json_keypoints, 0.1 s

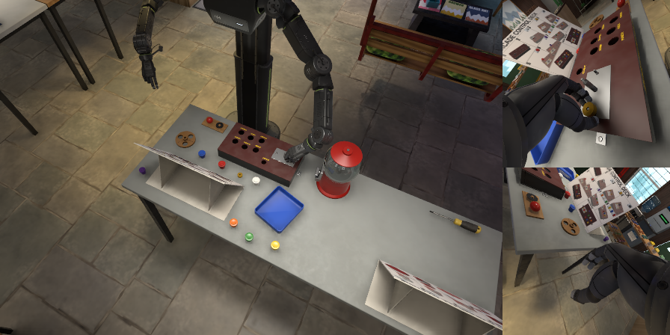R 397 -297 953, 0 0 -100, 76 65 0, 50, tips 13 8 104, 20 71 106, 5 71 105, -8 34 56, -18 33 50. L 438 504 875, 1 -2 -100, -59 81 -2, 27, tips 13 -19 104, 19 -58 105, 5 -59 105, -8 -33 53, -18 -33 48. Base. Camera 1252 720 2090, -47 -25 -84, -48 88 0
{"right": {"points": [396.8, -297.4, 1072.8, 369.9, -319.8, 952.8, 423.1, -274.9, 952.7], "thumb": [12.6, 8.3, 104.1], "index": [19.9, 70.5, 105.6], "middle": [5.2, 70.5, 105.1], "ring": [-8.0, 34.0, 55.6], "little": [-18.0, 32.9, 50.0]}, "left": {"points": [437.6, 506.5, 994.7, 424.6, 523.5, 874.3, 452.3, 485.2, 875.2], "thumb": [13.0, -18.6, 104.2], "index": [19.5, -58.4, 105.2], "middle": [5.0, -58.5, 105.0], "ring": [-8.2, -33.2, 53.0], "little": [-18.2, -32.7, 47.5]}, "base": [0.0, 0.0, 0.000]}

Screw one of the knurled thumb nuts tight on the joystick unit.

{"right": {"points": [397.0, -297.3, 1072.8, 369.7, -319.9, 952.9, 423.4, -274.4, 952.7], "thumb": [12.6, 7.4, 104.9], "index": [19.8, 70.7, 105.6], "middle": [5.2, 70.3, 104.9], "ring": [-8.0, 34.0, 55.7], "little": [-17.8, 32.9, 50.1]}, "left": {"points": [436.9, 506.5, 993.8, 421.4, 521.0, 873.4, 455.5, 488.9, 874.3], "thumb": [13.0, -19.5, 104.0], "index": [19.5, -59.4, 105.2], "middle": [5.6, -59.4, 105.0], "ring": [-8.4, -33.4, 54.2], "little": [-18.2, -32.8, 49.0]}, "base": [0.0, 0.1, 0.000]}
